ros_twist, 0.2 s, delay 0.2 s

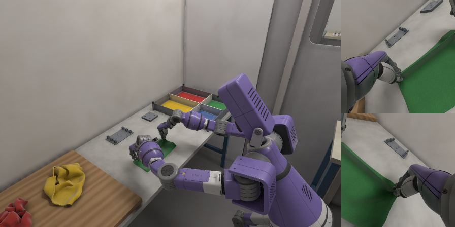R 735 -101 845, 0 0 -100, 99 14 0, 0, tips 16 40 125, 23 48 125, 4 48 126, -12 47 122. L 738 145 845, 0 0 -100, -99 16 0, 0, tips 16 -41 125, 22 -51 126, 4 -48 125, -13 -47 122. Base. Camera -26 795 1760, 52 -68 -52, -80 -60 -2

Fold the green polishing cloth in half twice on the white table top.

right_twist: {linear: {x: 0.029, y: -0.003, z: -0.045}, angular: {x: 0.00, y: 0.00, z: 0.00}}
right_gripper: {position: 0.000}
right_thumb: {thumb_x: 0.000, thumb_y: 0.000, thumb_z: 0.000}
right_index: {index_x: 0.000, index_y: 0.000, index_z: 0.000}
right_middle: {middle_x: 0.000, middle_y: 0.000, middle_z: 0.000}
right_ring: {ring_x: 0.000, ring_y: 0.000, ring_z: 0.000}
left_twist: {linear: {x: 0.029, y: -0.001, z: -0.038}, angular: {x: 0.00, y: 0.00, z: 0.00}}
left_gripper: {position: 0.000}
left_thumb: {thumb_x: 0.000, thumb_y: 0.000, thumb_z: 0.000}
left_index: {index_x: 0.000, index_y: 0.000, index_z: 0.000}
left_middle: {middle_x: 0.000, middle_y: 0.000, middle_z: 0.000}
left_ring: {ring_x: 0.000, ring_y: 0.000, ring_z: 0.000}
cmd_vel: {linear: {x: 0.000, y: 0.000}, angular: {z: 0.00}}
